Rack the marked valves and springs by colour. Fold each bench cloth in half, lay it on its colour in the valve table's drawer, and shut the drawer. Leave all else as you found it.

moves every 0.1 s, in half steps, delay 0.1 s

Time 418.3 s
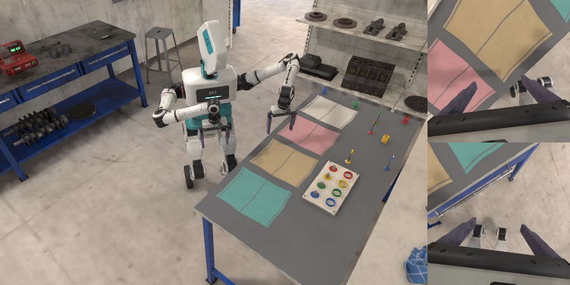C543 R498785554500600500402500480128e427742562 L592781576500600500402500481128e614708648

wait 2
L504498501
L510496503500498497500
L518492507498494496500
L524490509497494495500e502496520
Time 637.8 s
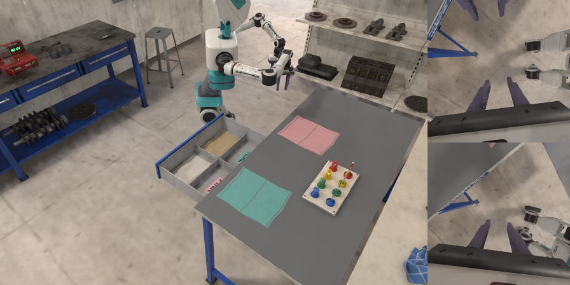C543 R618786688500600500400500496048e576723625 L616786731500600500400500497048e593703800

R498500499 B535498419
B534497420
B533497421
B532498424
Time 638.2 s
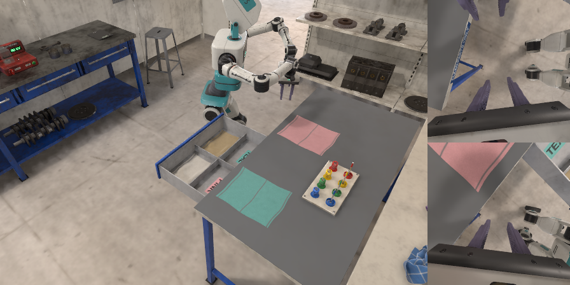C543 R618786659500600500402500521048e562723609 L627786701500600500402500521048e621703774

B531498428
B530498431
B528498435
B526499439
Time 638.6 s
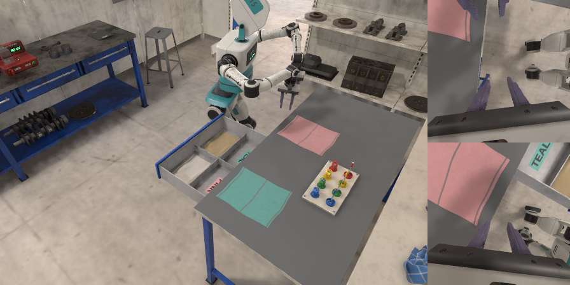C543 R612787634500600500409500542048e547723598 L630786674500600500409500542048e640703747

R502498501 B523499444
B521499449
B519499455
B517500461
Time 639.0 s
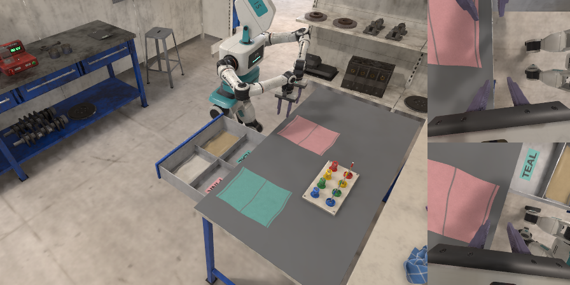C543 R605786620500600500416500554048e537723593 L629786656500600500416500554048e648703729

L500500503 B514500467
B512500473
B509500479
B506500485
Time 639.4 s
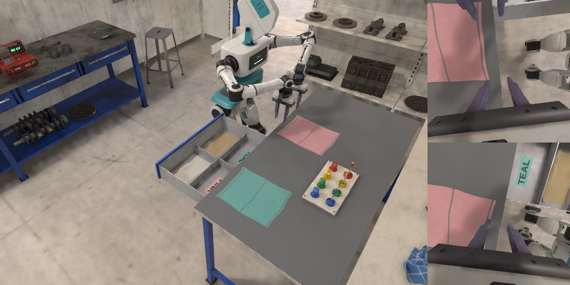C543 R600786609500600500422500563048e527723590 L627786643500600500422500563048e654703712

R502500501 L502500501 B503500492
B504500497
B513500497
B528499492
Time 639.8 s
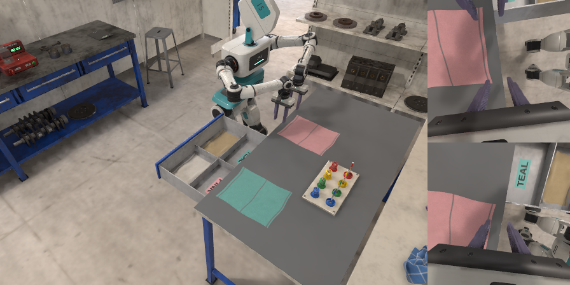C543 R600786607500600500423500564048e527723588 L627786641500600500423500564048e656703708

B542499488
B551499485
B557500483
B559499482
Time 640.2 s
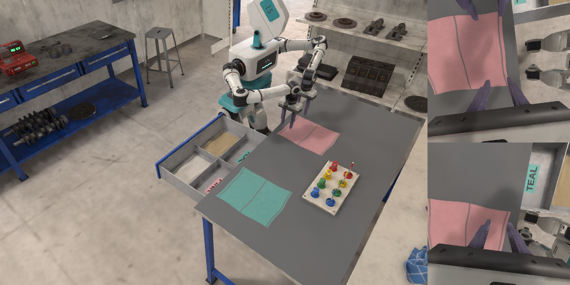C543 R610786589500600500426500567048e537723574 L639786622500600500426500567048e671703688

B557499483
B551499485
B542500487
B530500491
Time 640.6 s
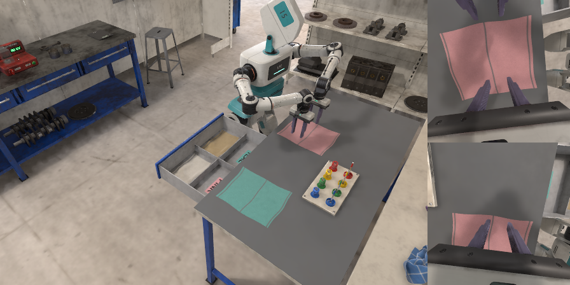C543 R621787570500600500429500571048e546723559 L651786601500600500429500571048e686703666

B516500495
hold
hold
hold
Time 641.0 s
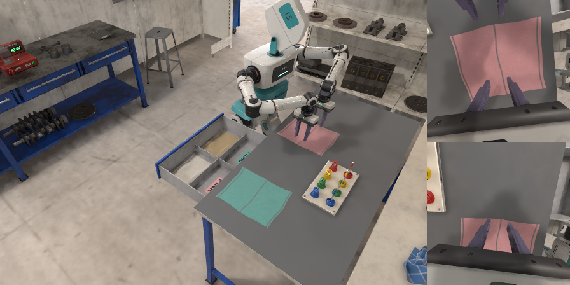C543 R622786567500600500430500571048e548723556 L653786598500600500430500572048e688703662

hold
hold
hold
hold
R503506505 L502506504
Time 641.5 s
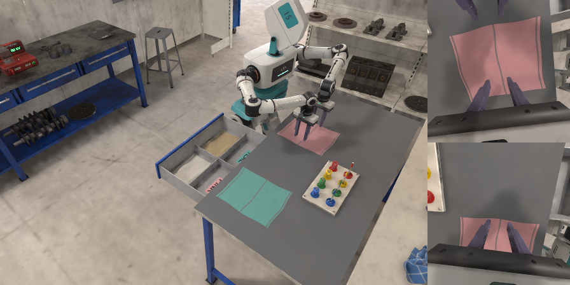C543 R622786567500600500430500571048e548723556 L653786598500600500430500572048e688703662

R507512511500498500500 L504514511500498500500
R511520515 L507520516
R513524516500498500500 L510524519500498500500
R512528520500496500500 L511526522500496500500
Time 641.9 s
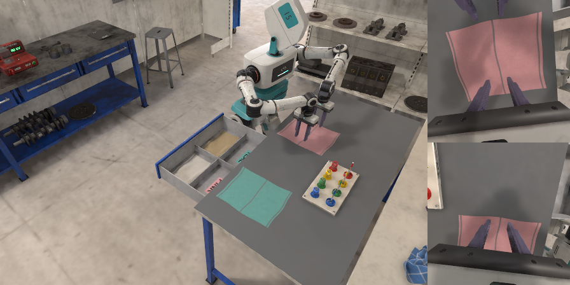C543 R624790569500600500429500571048e550724556 L654789600500600500429500571048e690704663

R511528522 L511528525
R513528519501498498500 L511528525500498500500
R513528519501496498500 L511526522500498500500
R511522515 L509520518500498500500
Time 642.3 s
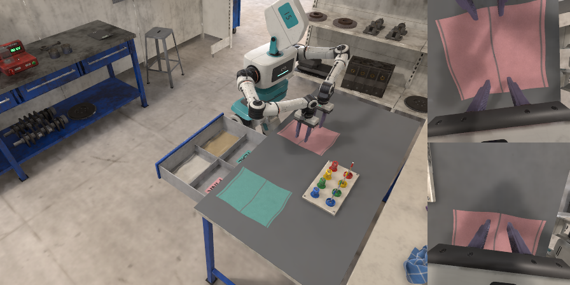C543 R627796574500600501427500569048e553727556 L657796605500600500428500569048e693706667

R507514511 L504514514500498500500
R503506505
L500502503
R500500500
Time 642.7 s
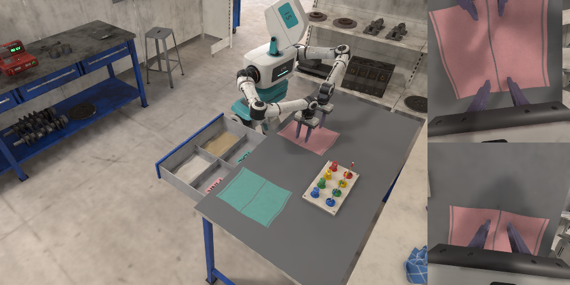C543 R628798576500600500427500568048e555728557 L658798608500600500427500568048e695708669

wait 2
R500506500 L501506498
R500510500 L501512498
R498514499 L501514498e497502495
R501514498 L500514500e495500493
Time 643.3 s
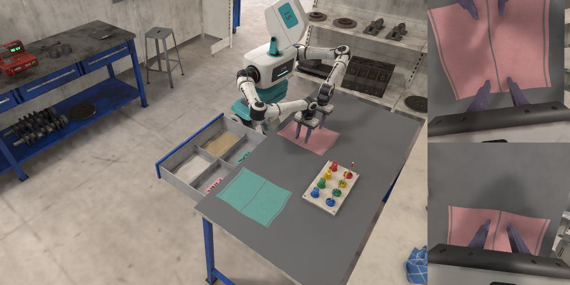C543 R628800576500600501427500568048e555729557 L658800608500600500427500568048e695708668

R501512498 L498514499
R502512501 L500514500
hold
hold
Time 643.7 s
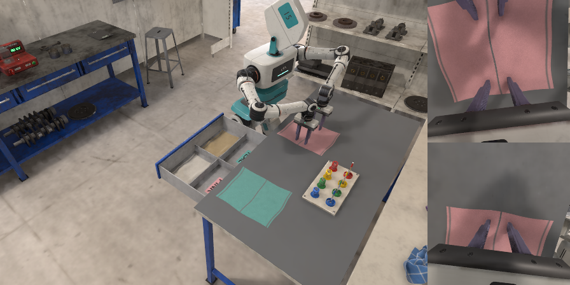C543 R628802576500600500427500568048e555730557 L658802608500600500427500568048e695709667

R500506500500500500493 L502508501500500500494
hold
L502508501500500500494
R500506500500500500504
hold
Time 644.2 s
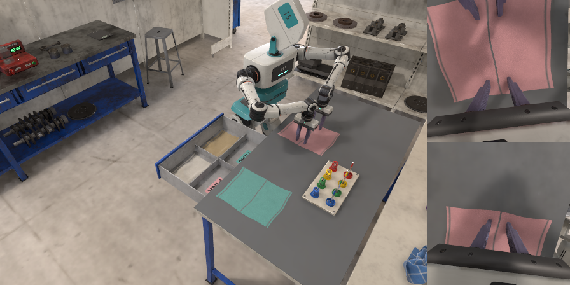C543 R628802576500600500427500568042e555730557 L658802608500600500427500568044e695709668

hold
L503508500
R500506500500500500493 L503508500500500500493
hold
hold
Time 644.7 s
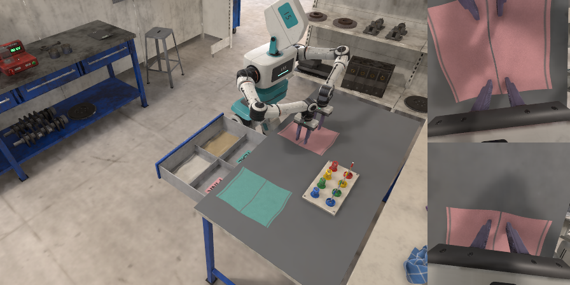C543 R628802576500600500427500568042e555730557 L658802608500600500427500568037e695709668

R500506500500500500504
hold
hold
R500506500500500500494 L503508500500500500493
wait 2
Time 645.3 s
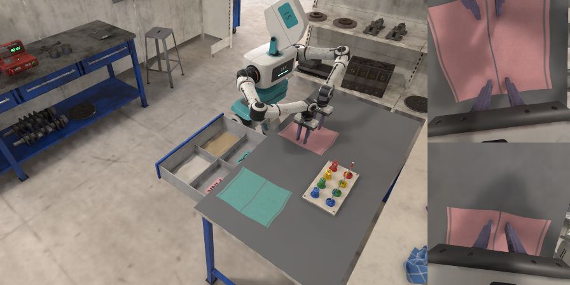C543 R628802576500600500427500568035e555730557 L658802608500600500427500568037e695709668

L502508501500500500504
R501506498
hold
hold
hold
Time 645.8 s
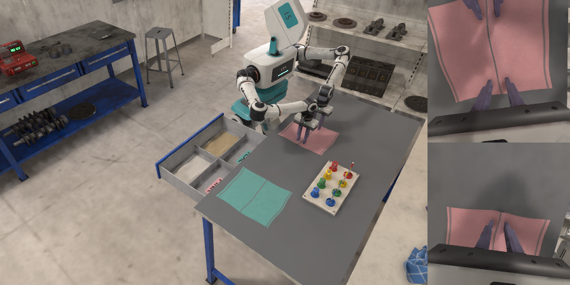C543 R628802576500600500427500568030e555730557 L658802608500600500427500568037e695709668

L503508500500500500508
hold
hold
hold
L503508500500500500490
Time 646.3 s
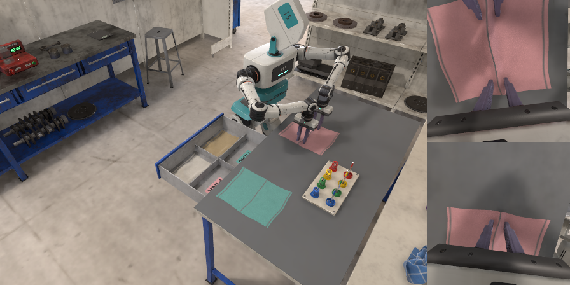C543 R628802576500600500427500568030e555730557 L658802608500600500427500568030e695709668

L503508500500500500490
R501506498500500500493 L502508501500500500503
hold
hold
R501506498501500498504
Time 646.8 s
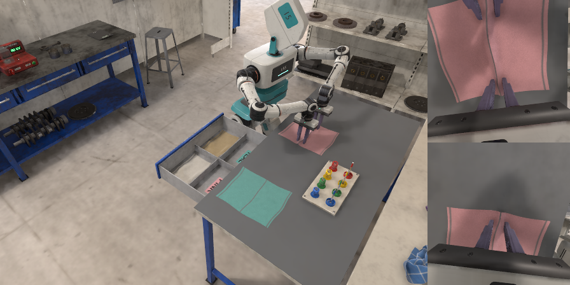C543 R628802576500600500427500568024e556730557 L658802607500600499427501568024e695709668

R500506500
hold
R500506500500500500494 L502508501502500501494
hold
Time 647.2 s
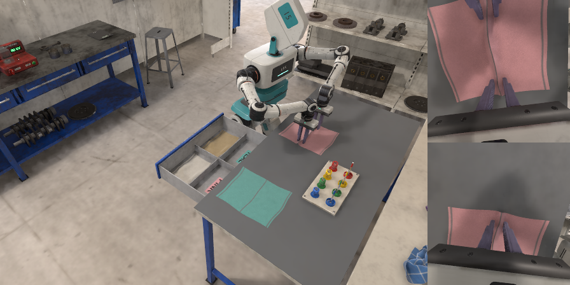C543 R628802576500600500427500568024e555730557 L658802607500600499427500569024e695709668

hold
hold
R500506500500498500493 L499508502500500500493
hold
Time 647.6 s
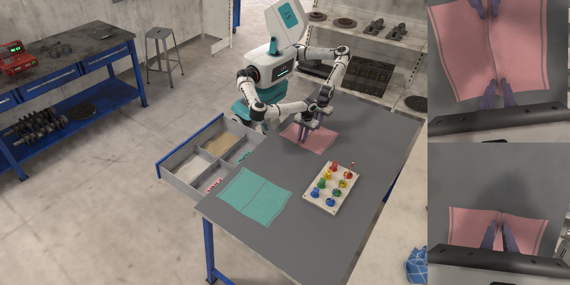C543 R628802576500600500427500568012e555730557 L658802607500600500427500568012e695709668

R501506498500500500500
R501506498500500500496 L502508501502500501496
hold
R500506500
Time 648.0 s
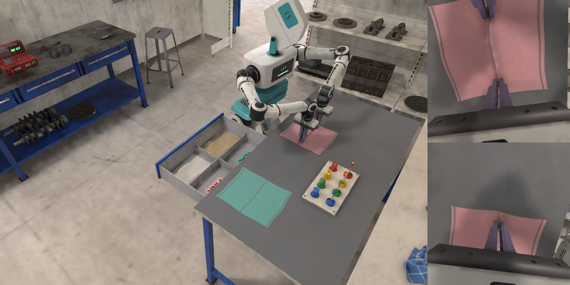C543 R628802576500600500426500568007e555730557 L658802607500600500427500569006e695709668

R500506500500500500495 L502508501500500500495
hold
hold
hold
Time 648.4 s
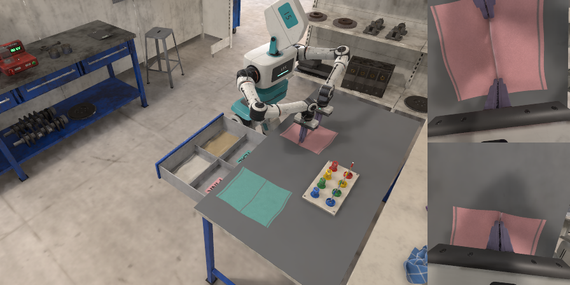C543 R628802576500600500426500568002e555730557 L658802607500600499427501569002e695709668

R500498500 L502500501
R500490500 L502490501
R500476500 L502474501
R500464500 L499464502
R500456497 L500458500
